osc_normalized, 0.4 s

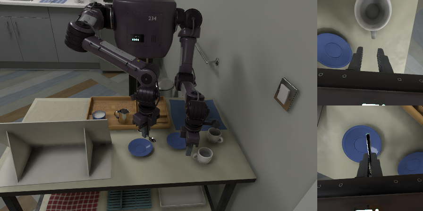R 486 4 86, 0 0 -100, -65 76 0, 4. L 562 179 67, 0 0 -100, 99 -13 0, 30. Base. Camera 1207 -46 758, -81 11 -58, 8 99 7

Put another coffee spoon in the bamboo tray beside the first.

[-0.144, 0.043, -0.008, -0.001, 0.000, -0.434, 0.93, 0.000, 0.000, 0.000, 0.000, 0.000, 0.000, 0.46, 0.000, 0.000, 0.000]
